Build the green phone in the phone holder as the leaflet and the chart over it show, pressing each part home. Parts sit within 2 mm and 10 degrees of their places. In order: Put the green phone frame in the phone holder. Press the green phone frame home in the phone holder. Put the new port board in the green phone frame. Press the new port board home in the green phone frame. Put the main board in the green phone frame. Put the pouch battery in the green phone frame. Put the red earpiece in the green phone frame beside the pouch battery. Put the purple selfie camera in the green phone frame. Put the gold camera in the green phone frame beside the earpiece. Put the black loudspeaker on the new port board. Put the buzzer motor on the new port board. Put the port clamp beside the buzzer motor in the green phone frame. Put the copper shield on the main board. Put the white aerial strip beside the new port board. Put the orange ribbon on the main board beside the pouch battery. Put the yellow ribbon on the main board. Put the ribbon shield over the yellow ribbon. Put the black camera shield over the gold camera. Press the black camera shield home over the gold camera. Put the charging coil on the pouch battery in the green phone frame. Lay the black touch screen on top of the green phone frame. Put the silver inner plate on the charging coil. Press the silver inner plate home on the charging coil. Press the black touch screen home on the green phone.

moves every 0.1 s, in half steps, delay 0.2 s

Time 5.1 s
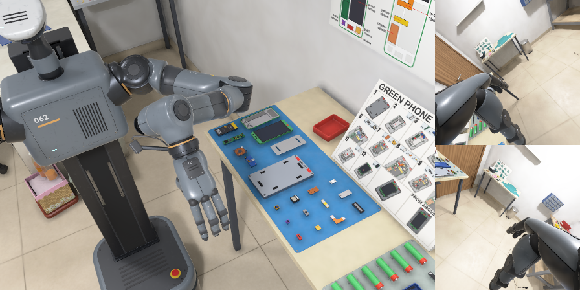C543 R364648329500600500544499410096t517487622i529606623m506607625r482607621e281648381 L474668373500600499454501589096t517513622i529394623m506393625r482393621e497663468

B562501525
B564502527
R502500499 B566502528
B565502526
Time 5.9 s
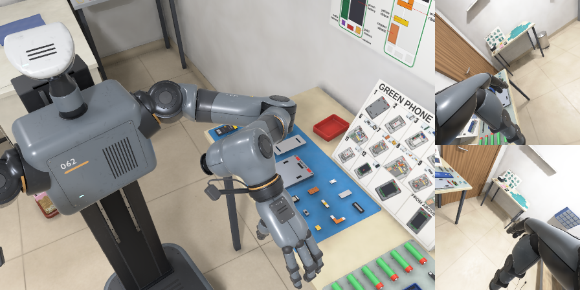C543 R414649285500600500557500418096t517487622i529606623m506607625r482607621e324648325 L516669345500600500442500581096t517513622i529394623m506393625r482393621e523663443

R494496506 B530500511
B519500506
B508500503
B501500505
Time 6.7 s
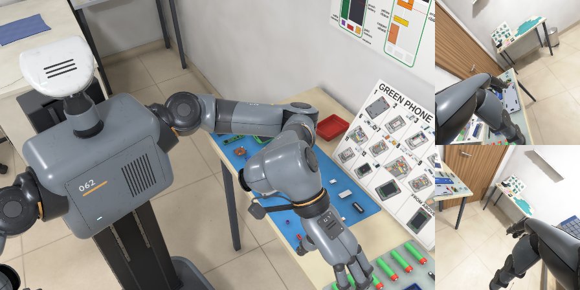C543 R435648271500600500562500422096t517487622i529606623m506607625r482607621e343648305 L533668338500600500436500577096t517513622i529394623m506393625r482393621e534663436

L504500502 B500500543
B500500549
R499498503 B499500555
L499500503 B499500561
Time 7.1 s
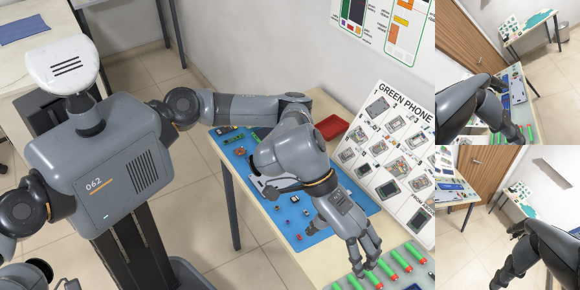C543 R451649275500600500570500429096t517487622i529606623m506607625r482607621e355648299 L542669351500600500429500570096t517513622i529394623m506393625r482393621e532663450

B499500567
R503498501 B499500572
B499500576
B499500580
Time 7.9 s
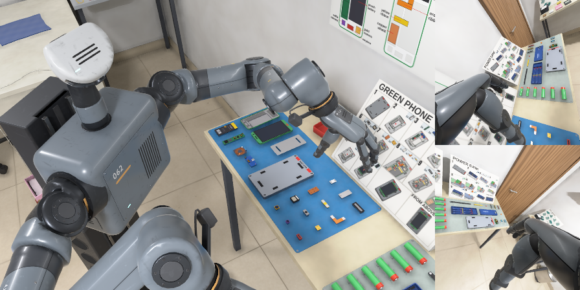C543 R505649306500600500593500463096t517487622i529606623m506607625r482607621e408648289 L557668412500600500407500536096t517513622i529394623m506393625r482393621e509663498

B499500586
B499500584
B499500582
B499500579
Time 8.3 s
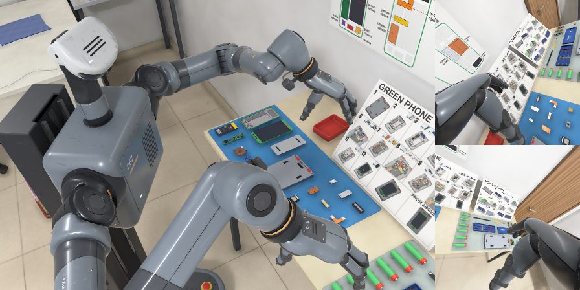C543 R532649338500600500600500490096t517487622i529606623m506607625r482607621e448648297 L553668455500600500400500509096t517513622i529394623m506393625r482393621e479663527

B499500576
B499500572
B499500567
B499500561
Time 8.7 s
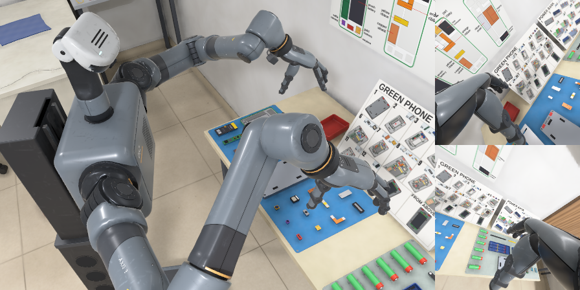C543 R546649366500600500599500511096t517487622i529606623m506607625r482607621e468648306 L543668485500600500401500488096t517513622i529394623m506393625r482393621e460663538

L501500497 B499500554
R498498497 B499500548
B499500541
B500500534
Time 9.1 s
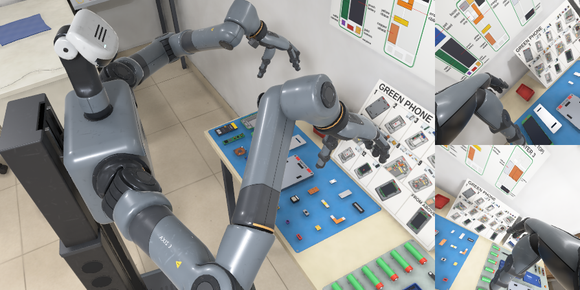C543 R554649394500600500596500529096t517487622i529606623m506607625r482607621e488648320 L528669509500600500405500470096t517513622i529394623m506393625r482393621e437663546

B500500527
R501502497 L502500499 B500500519
B499500511
R500500496 L502498496
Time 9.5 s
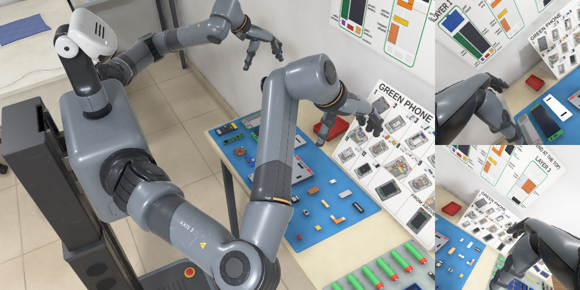C543 R555648409500600500592500539096t517487622i529606623m506607625r482607621e498648329 L518668522500600500408500460096t517513622i529394623m506393625r482393621e423663549

hold
hold
L500500500
hold
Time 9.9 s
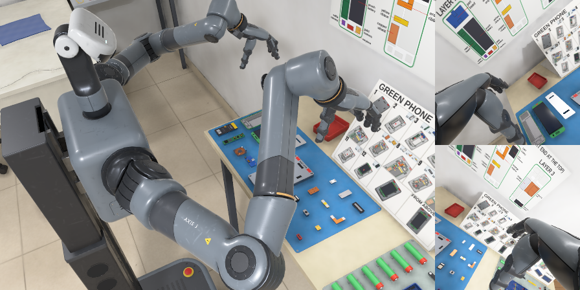C543 R555648412500600500591500541096t517487622i529606623m506607625r482607621e500648331 L516668523500600500409500458096t517513622i529394623m506393625r482393621e421663549

hold
hold
hold
Lm500504500
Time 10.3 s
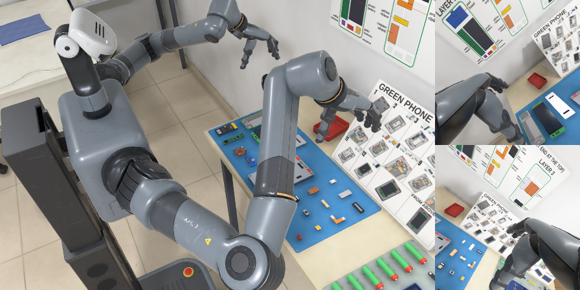C543 R556649412500600500591500541096t517487622i529606623m506607625r482607621e499648331 L516668523500600500409500458096t517513622i529394623m506393625r482393621e421663549

Lm500524498r501516502
Lm500550481r504543493
Li500501500m500555457r505561466
Lm500534458r503547449
Lm500512474
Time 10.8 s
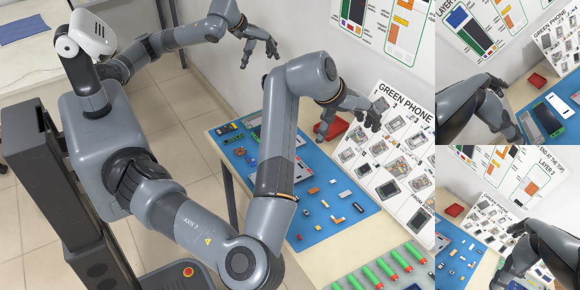C543 R556649411500600500591500541096t517487622i529606623m506607625r482607621e499648331 L516668523500600500409500458089t517513622i529394623m506421620r484413622e421663549

hold
Lm500501495r500501493
Lr500500495
Rm500496500
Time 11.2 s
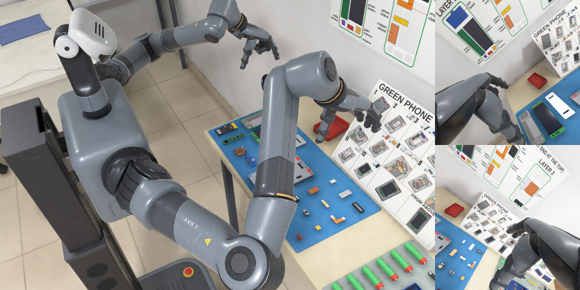C543 R556649411500600500591500541096t517487622i529606623m506607625r482607621e499648331 L516668523500600500409500458071t517513622i529395624m506456579r487460572e421663549

Rm500476498r501485501
Rm500450481r504457493
Ri500499500m500445457r505439466
Rm500466458r503452449
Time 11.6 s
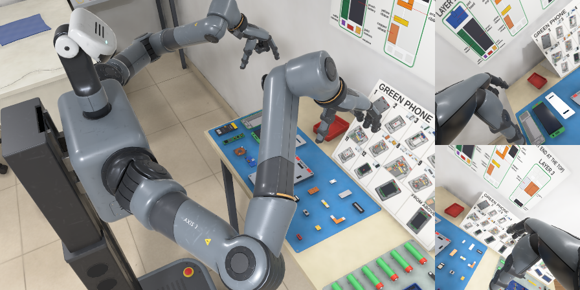C543 R555649411500600500591500541094t517487622i529606623m506590624r483597622e499648331 L516668523500600500409500458071t517513622i529395624m506456575r487460567e421663549

Rm500488474
Rr500496481
Rm500499495r500499494
Rt500501500i499496501r500501495 Lt500498500i499504501
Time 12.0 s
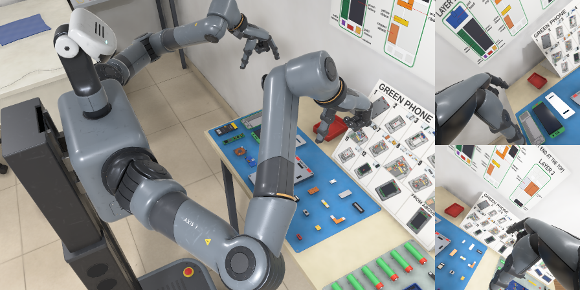C543 R555649411500600500591500541071t517487622i529605624m506545580r487540575e499648331 L516668523500600500409500458071t517513622i529395624m506456575r487460567e421663549

R500508500500494500500t500507502i499488502 L499508503500506500500t500493502i499510502
R497518499500484500500t500512502i499484499r500501498 L499518505500516500500t500488502i499509501
R497536499500470500500t500514501i499487496 L500536512500530500500t500493501i499506500
R497554499500458500500i499489489 L500552519499542498500i500504500
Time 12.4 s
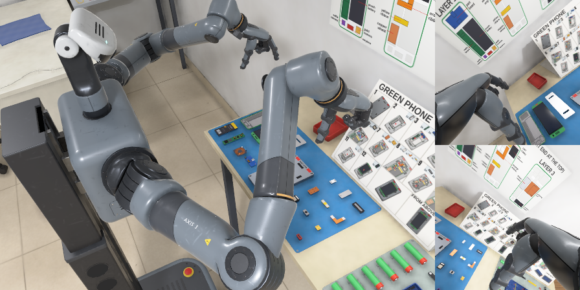C543 R556649411500600500591500542067t517489622i528600625m506544575r487540567e499648330 L516669523500600500408500460067t517511622i528400625m506456575r487460567e421663549

R496574500502452499500i499489486 L498570524499546498500i500502500
R495586499502450499500t500503495i499489489 L500582528499548498500t500501499
R495592499500450500500t500508490i499490495 L501588530500548500500t500499499
R495594499500452500500t500511485i499490499 L500590531500548500500t500498500i500503500
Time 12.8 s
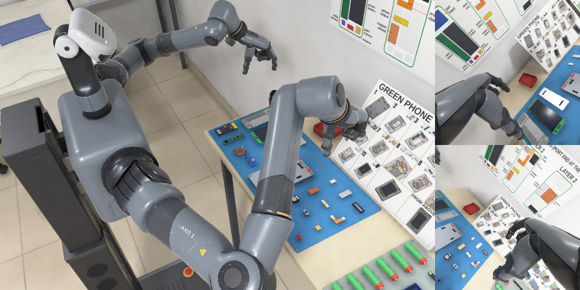C543 R555660411500600500575500566043t517503624i527580614m506544575r487540567e495654326 L516680527500600500401500486055t517503624i528407625m506456575r487460567e413668550

R497594499500452500500t500510488i499495500 L500590531499548498500t500492502i499508501m500500498r500499498
R496594500500450500500t500509493i499495500 L500590531499548498500t500498500i500499500m500500499r500499500
R496592500500450500500t500510498i500496500 L500590531501550497500
R495594499500452500500t500511499 L500592528501550497500m500500501r500500501
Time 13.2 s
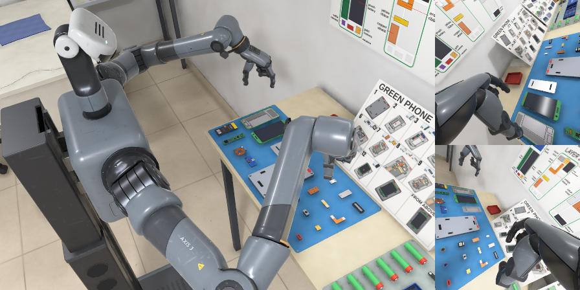C543 R554681411500600500546500589025t517515610i526568609m506544575r487540567e491665324 L516699533500600499403501522051t517501624i527411625m506456575r487460566e407674549

R496594498500452500500t500503499i499496498m500500499 L502592522502548499500
R495594499500450500500t500497500i500499500 L501592518500548500500
R496582500500450500500t500501500 L500580512500548500500
R496568500500454500500 L500566504502546499500
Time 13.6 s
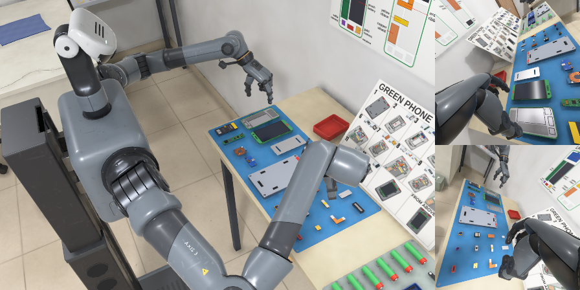C543 R553701411500600501511499599012t517526607i526564609m506544575r487540567e490675327 L516719539501600499417502555052t517500624i528407625m506456575r487459567e409680547

R498546501500464500500t500504500m500500501 L500546500501536497500
R497528499500476500500t501504499i500496498m500499500 L500530500500524500500
R499512498499488498500t501510496i499490495m500500497r500500497 L498514501500512500500
Rt500501500i500501500m500501500r500500501
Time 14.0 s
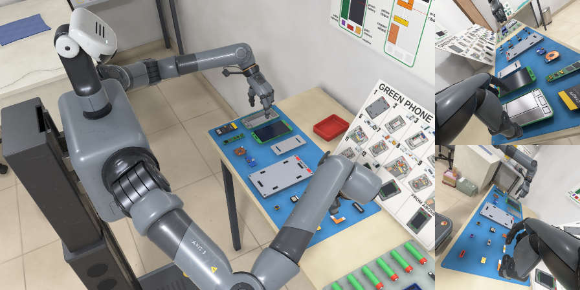C543 R552716411499600501478499598011t517526608i525564609m506544575r487540567e493681332 L517733541501600498439502579052t517500624i528407625m506456575r487459567e417684543

R500500500m500500501r500500501
Rm500500502 L500500500
hold
hold
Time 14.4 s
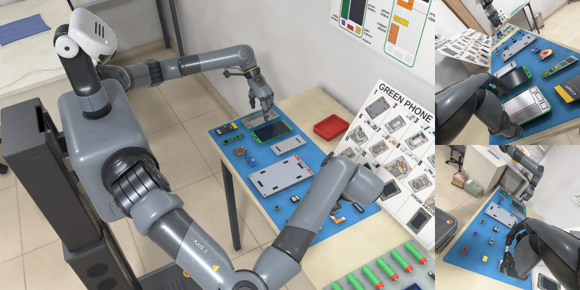C543 R552718411500600501473499596006t518530607i525562608m506544574r487540567e494681333 L516735541501600498443502582052t517500624i528407625m506456575r487459567e419684542

L500500500
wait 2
L500504500
L500510500
L499522498501500502500
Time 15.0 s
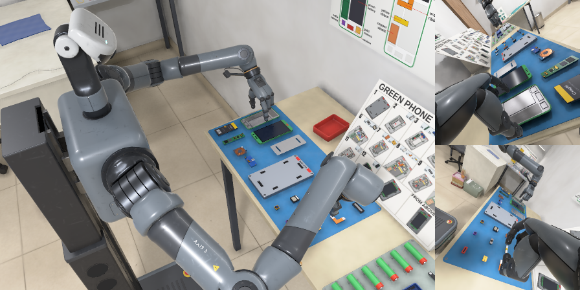C543 R552718411500600501473500596009t517528607i525564609m506544575r487540567e494681333 L517736541501600498443502582052t517500624i528407625m506456575r487459567e419684542

L500530496
L501524497
L500512500
L500506500
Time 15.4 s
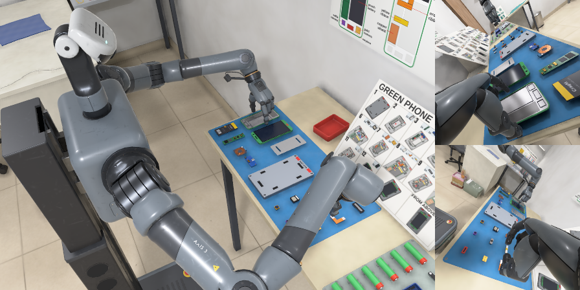C543 R552718411500600500473500596009t517528607i525564609m506544575r487540567e494681333 L517740540500600498443502582052t517500624i528407625m506456575r487459567e420686541

hold
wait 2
Lt500495500i500505500
hold
Lt500495500i500505500
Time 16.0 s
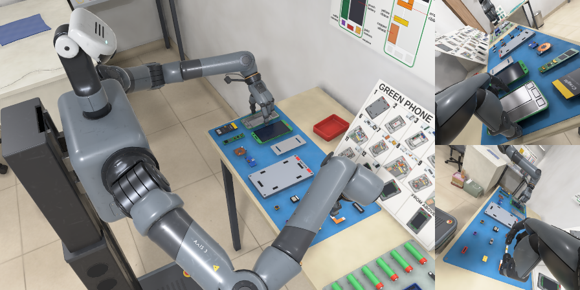C543 R552718411500600500473500596009t517528607i525564609m506544575r487540567e494681333 L517742540500600498443502582052t517500624i528407625m506456575r487459567e420686541

Lt500496500i500504500
Lt501483500i499517500m500500498r500500498
Lt502471497i498529496m500500497r500500497
Lt502470497i498529496m500500497r500500497
Lt503472497i498527496m500500497r500500497
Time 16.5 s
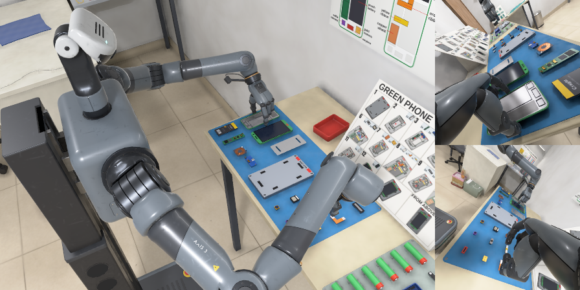C543 R552718411500600500473500596009t517528607i525564609m506544575r487540567e494681333 L517742540500600498443502582043t517495624i527413625m506456574r487459566e420686541

Lt504476498i498523497m500500497r500500497
Lt504479499i498520498m500500497r500500497
L500498500t505481499i499518498m500500497r500500497
L500492500t504483500i498517499m500500497r500500497
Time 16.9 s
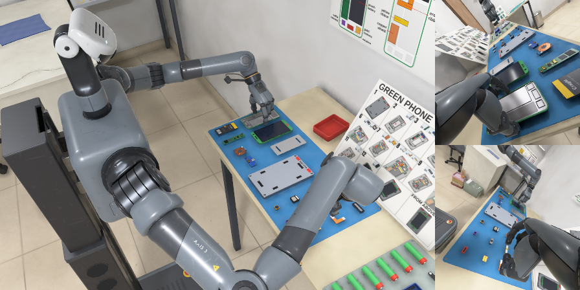C543 R552718411500600500473500596009t517528607i525564609m506544575r487540567e494681333 L517742540500600498443502582042t515494624i527414625m506456570r487459562e420686541

L500484496i499516499m500500497
L501474486t503484499m500500497r500499498
L504472460t503482499i499517499m500500497r500499498
L511472428t502479498i498519498m500499498
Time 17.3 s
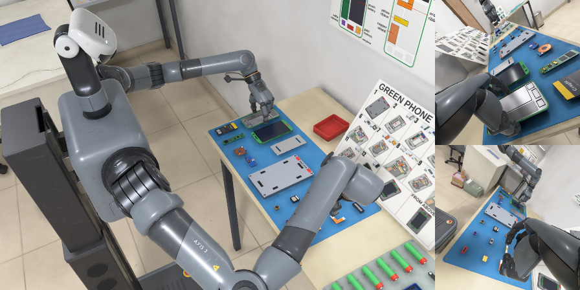C543 R552718411500600500473500596009t517528607i525564609m506544575r487540567e494681333 L517740540501600498443502582043t516494624i527414625m506456566r487459559e420686541

L514480403t502480499r500499499
L518490389t502481499i498518498e508508493
L518500382500502500500t503483499i498517498e513512487
L517500380i498516499
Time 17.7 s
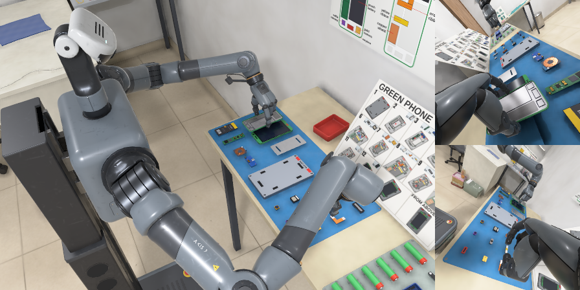C543 R552718411500600500473500596009t517528607i525564609m506544575r487540567e494681333 L519735526501600499443501582043t516494624i527414625m506455564r487458557e419687541

L516498381t503485499i498515499
L518498382t503487500i499513500
L518500382499502498500t503488500i499512500
L518500382t502489500i499511500
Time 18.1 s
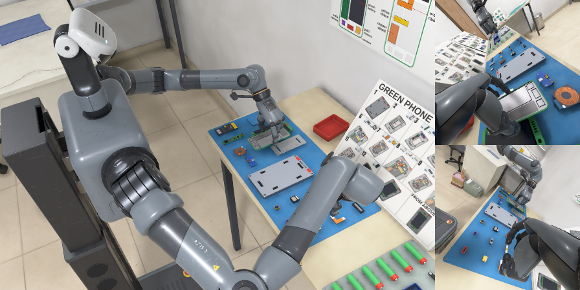C543 R552718411500600500473500596009t517528607i525564609m506544575r487540567e494681333 L522735501500600499444501583043t516494624i527414625m506455563r486458557e424690537

L517498388t502486500i499513499
L513502401t502483500i499516499
L510504427i499517499
L506506452
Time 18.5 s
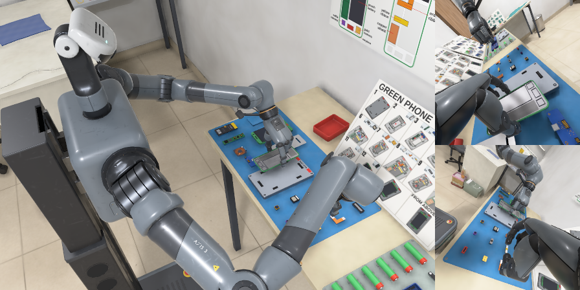C543 R552718411500600500473500596009t517528607i525564609m506544575r487540567e494681333 L526735476500600499444501583043t517494624i527413625m506455563r486458557e432694530

R498500501 L504504475
L502502492t502481499i498519499
Lt502480498i498520498
L498502501500502500500t502479499
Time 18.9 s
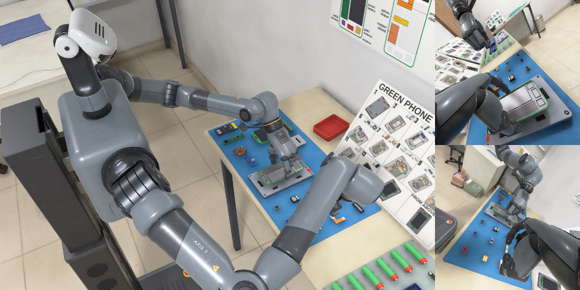C543 R552718411500600500473500596009t517528607i525564609m506544575r487540567e494681333 L528736464501600499444501583043t517494624i527414625m506455563r486458557e437696525

Lt502478498i498521497
Lt503479499i498520498
R500500500 Lt503481499i498519498
Lt503483499i498516499
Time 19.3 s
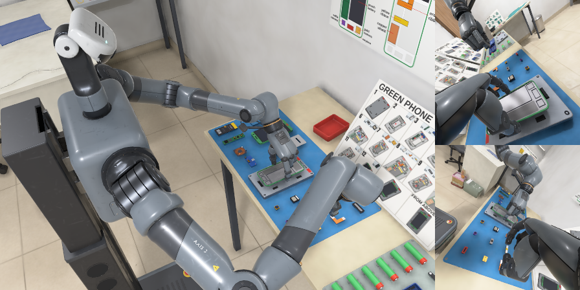C543 R552718411500600501473500596009t517528607i525564609m506544575r487540567e494681333 L528736464501600499445501584043t516494624i527414625m506455563r486458557e437696525

Lt503484499i498515499
Lt503485499i499514499
Lt503486500i499513499
L500502500t503487500i499512499
L502506499499498503500t502488500i499511500
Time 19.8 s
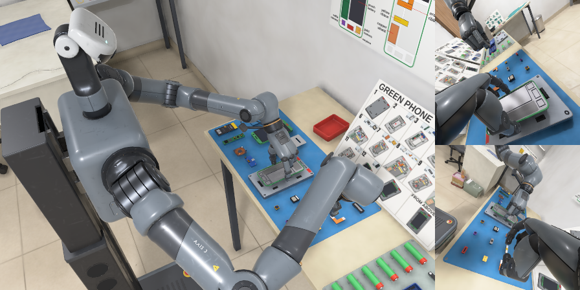C543 R552718411500600500473500596009t517528607i525564609m506544575r487540567e494681333 L528736464501600499445501584043t517494623i527414625m506455563r486458557e437696525

L502510499t502489500
L500508500t501489500i499510500
L498506501t501487500i499512500
L498504501t501484500i498515499
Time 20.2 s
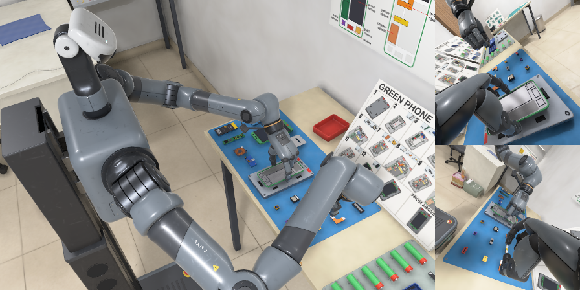C543 R552718411500600500473500596009t517528607i525564609m506544575r487540567e494681333 L528737464499600498444501583044t517494624i527413625m506455563r486458557e437696524

L500504500i499516499
Lt502483499i498517498
L500500500t502482499i498518498
hold
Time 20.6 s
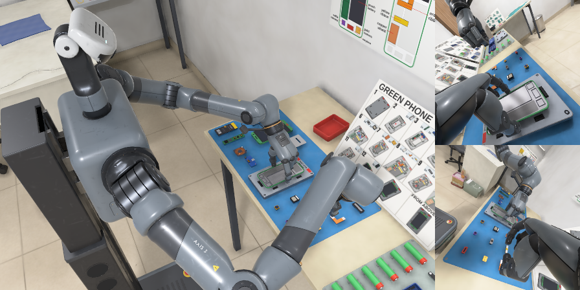C543 R552718411500600500473500596009t517528607i525564609m506544575r487540567e494681333 L528738464499600498444501583043t517494624i527414625m506455563r486458557e437696524

Lt503484499i499515499
Lt501492500i499508500
Lt501500500i500501500
Lt500501500i500499500
Lt500501500i500499500
Lt500501500i500498500
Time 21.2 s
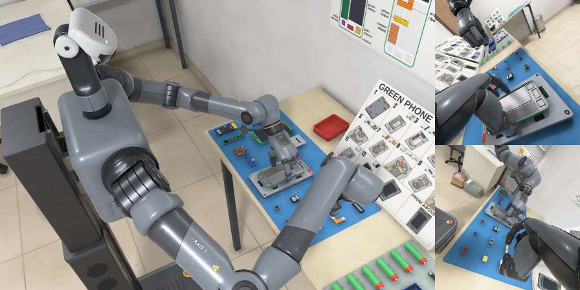C543 R552718411500600500473500596009t517528607i525564609m506544575r487540567e494681333 L528739464499600499444501583045t517496623i527413625m506455563r486458557e437696524

Lt500502500i500498500
Li500498500
Lt500501500i500498500m500501503r500501502
Lm500501507r500501505
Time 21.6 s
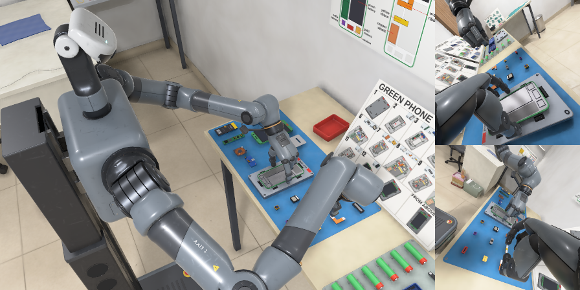C543 R552718411500600500473500596009t517528607i525564609m506544575r487540567e494681333 L528739464499600498444501583048t517497623i527411625m506455563r486458557e437696524

Lm500502507r500501505
L500494500m500500506r500501506
L500486500m500500505r500501505
L494484510r500501504
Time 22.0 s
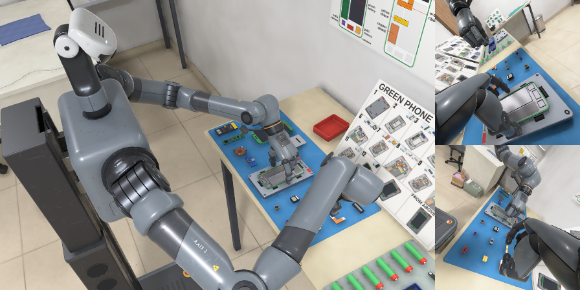C543 R552718411500600500473500596009t517528607i525564609m506544575r487540567e494681333 L528738464499600499444501583048t517498623i528409625m506457570r487459561e437696524

L483492531
L477498547r500500501
L474500550
L480504537
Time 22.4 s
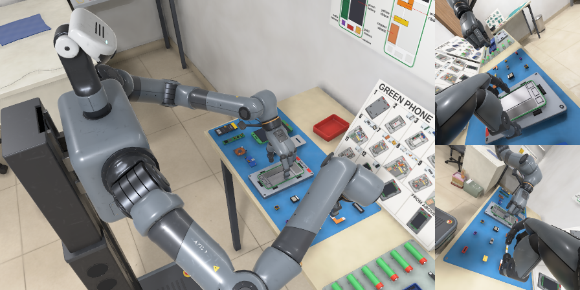C543 R552718411500600501473499596009t517528607i525564609m506544575r487540567e494681333 L526736468500600499444501583049t517498623i528409625m506457574r487460566e435696526

L492512518
L499516503
L502516499
L500512500
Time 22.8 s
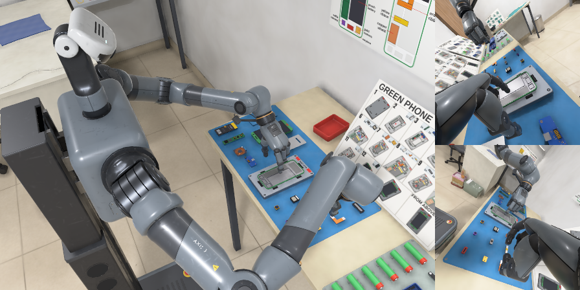C543 R552718411500600500473500596009t517528607i525564609m506544575r487540567e494681333 L523738475500600498444501583049t517498623i528409625m506457574r487460566e429695530

hold
L498502501
L500490500
L502474499
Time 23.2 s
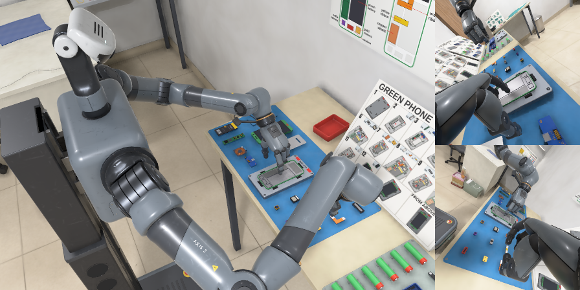C543 R552718411500600500473500596009t517528607i525564609m506544575r487540567e494681333 L523739475500600498444502583049t517498623i528409625m506457574r487460566e429696530

L500460500
L498466501
L498484501
L500496500
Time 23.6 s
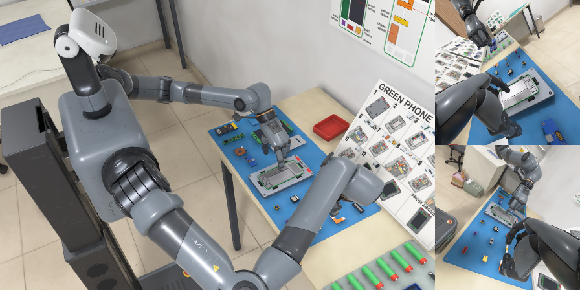C543 R552718411500600501473499596009t517528607i525564609m506544575r487540567e494681333 L523733475500600498444501583049t517498623i528409625m506457574r487460566e430695531

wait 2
Lt500501500
Lt500504500i500496500
Lt500509500i501491500
Lt500512499i501490500
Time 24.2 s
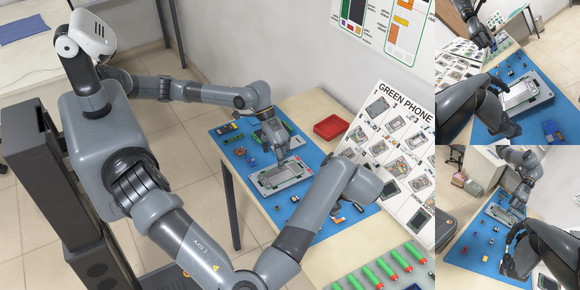C543 R552718411500600500473500596009t517528607i525564609m506544575r487540567e494681333 L523732475499600498444501583049t516498624i528409625m506457574r487460566e430694531

Lt501510498i501490499
L500500500
hold
hold
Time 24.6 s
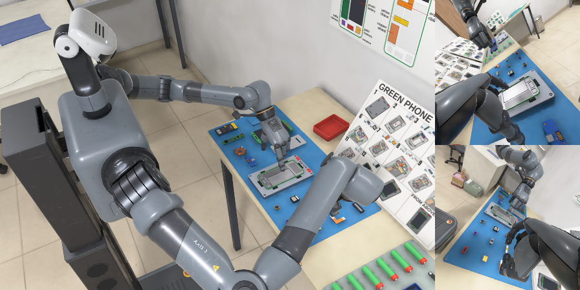C543 R552718411500600500473500596009t517528607i525564609m506544575r487540567e494681333 L523732475499600498444501583068t517511622i529396624m506457574r487460566e430694531

Lt500501500
L497500502500498500500t500489502i500504501
L485498509t500484501i499510501
L467498519500498500500t500483496i499511500
L442500532502496499500t500487491i499509499
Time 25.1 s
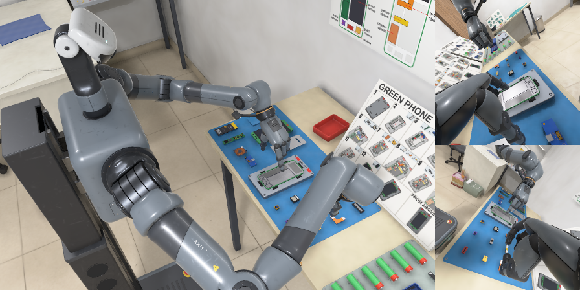C543 R552718411500600501473500596009t517528607i525564609m506544575r487540567e494681333 L522732475499600498444501583062t517507623i528400625m506457574r487460566e430694531

L430510539t500488485i499508493
L437532535502496499500t500489488i499511486
L456546524501496502500t500490493i500511485
L477542512501496502500t500490498i499510491
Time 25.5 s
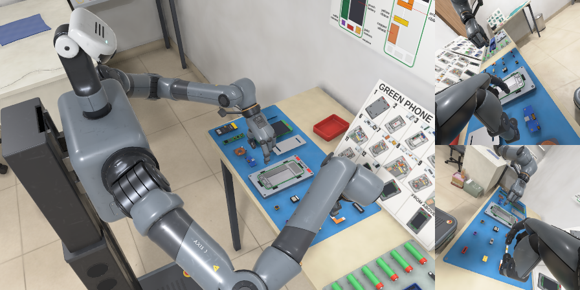C543 R552718411500600501473499596009t517528607i525564609m506544575r487540567e494681333 L511733482501600499442501581035t517487612i527414621m506457574r487460566e418694536

L493528504t500488500i499511497
L498514501t500490500i499510499
L498504501i499511500
Li500505500
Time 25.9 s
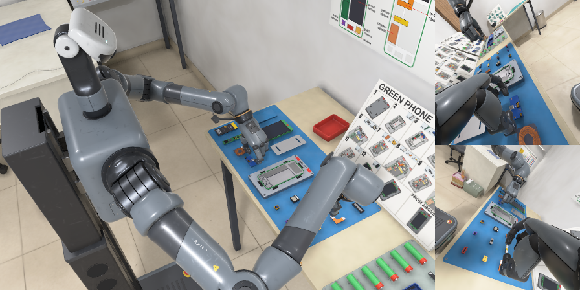C543 R552718411500600501473499596009t517528607i525564609m506544575r487540567e494681333 L506741484500600500440500580015t517474608i526429609m506457574r487460566e411696537

L500500500i500505500
Lt500504499i500504498
Lt500505500i500501500
Lt500499500i500501500
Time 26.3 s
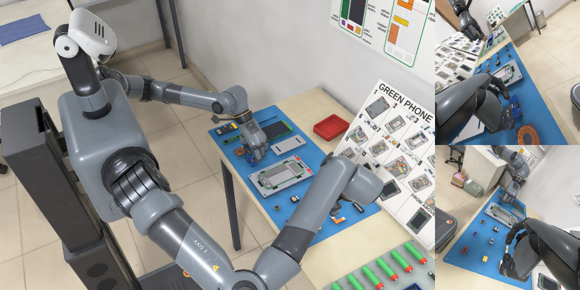C543 R552718411500600500473500596009t517528607i525564609m506544575r487540567e494681333 L506741484500600500440500580006t518469608i525437609m506457574r487460566e410696537

Lt501493498i500506497m500500499r500500499
Lt500501500i500500501
Lt500501500i500499500m500500501r500500501
L500502500t499500501i500497502r500500501
